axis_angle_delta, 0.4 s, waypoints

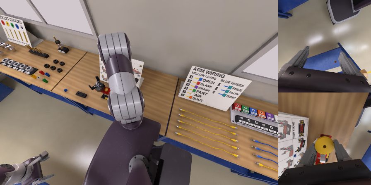R 204 -400 200, -1 -1 -100, -37 93 0, 54. L 397 196 182, 0 0 -100, -84 54 0, 89. Base. Head -69 61. Camera -35 -62 861, 17 -46 -87, -93 -36 0

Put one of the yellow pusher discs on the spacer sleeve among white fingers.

right position: 4.6 0.9 -1.4; rotation: 0.09 -0.07 0.99 8.4; gripper: 4.4
left position: 0.0 -0.1 0.0; rotation: -0.24 -0.03 0.97 0.7
base: 0.0 0.0 0.0
